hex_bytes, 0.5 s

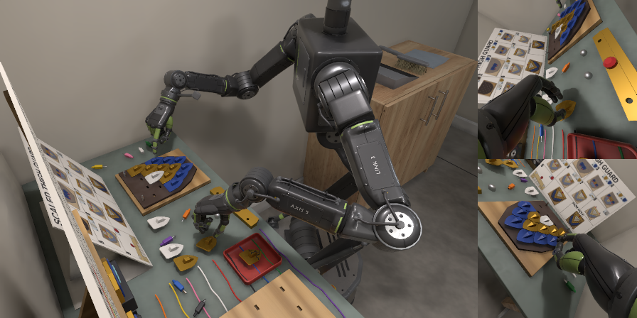R -276 701 972, -5 99 -9, -49 -10 -86, 0, tips 33 78 94, 29 110 121, 5 40 64, -10 37 59, -22 38 55. L -87 707 580, -18 96 -22, 86 5 -50, 20, tips 15 -29 124, 23 -65 125, 7 -65 125, -10 -40 66, -21 -39 59. Base. Camera 753, -1 63 78, 100 2 0

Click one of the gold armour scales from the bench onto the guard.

800800800800800800FFF8008008008008008008008008008008008008008008007EC7F78887D57EC7B4C9F800800800800800800800800800800800800800800800800800800
